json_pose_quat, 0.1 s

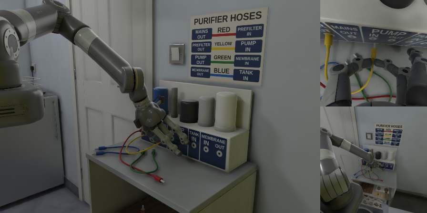R 580 3 60, 46 -2 -89, 16 -98 10, 1, tips 0 -15 158, 30 99 174, 0 10 161, -30 106 171. Camera 40 -728 394, 57 79 -21, 81 -59 0
{"arm": {"position": [0.580, 0.003, 0.060], "rotation": [0.032, 0.967, 0.088, 0.235], "gripper": 0.001, "thumb": [0.000, -0.015, 0.158], "index": [0.030, 0.099, 0.174], "middle": [0.000, 0.010, 0.161], "ring": [-0.030, 0.106, 0.171]}}

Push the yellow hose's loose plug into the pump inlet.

{"arm": {"position": [0.583, 0.008, 0.060], "rotation": [0.020, 0.963, 0.121, 0.239], "gripper": 0.000, "thumb": [0.000, -0.011, 0.156], "index": [0.030, 0.098, 0.174], "middle": [0.000, 0.003, 0.157], "ring": [-0.030, 0.109, 0.169]}}
